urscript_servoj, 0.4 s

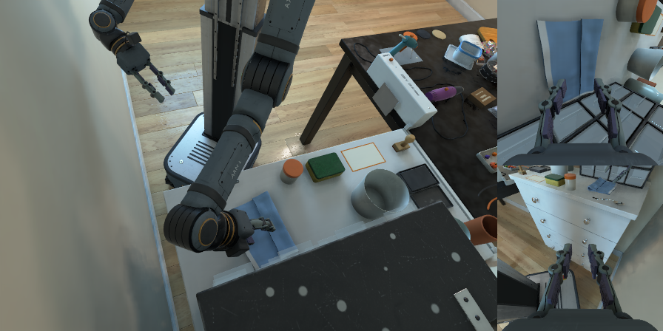R joints -45 13 116 80 -65 79, 229 -56 854, 20 88 -42, 98 -22 0, 29. L joints 31 4 59 -27 -112 42, 479 360 858, -40 46 -79, -63 48 61, 50. Torso joints 787. Camera 655 334 1450, -48 -10 -87, -42 90 13
servoj([-0.7823, 0.2248, 2.0322, 1.3967, -1.1416, 1.3841]) # right
rq_move(185) # right
servoj([0.5385, 0.0771, 1.0261, -0.4791, -1.9606, 0.7284]) # left
rq_move(135) # left
set_torso([0.787])

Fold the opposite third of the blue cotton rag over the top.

servoj([0.4339, 0.1405, 1.2650, -0.2187, -1.9599, 0.7206]) # left
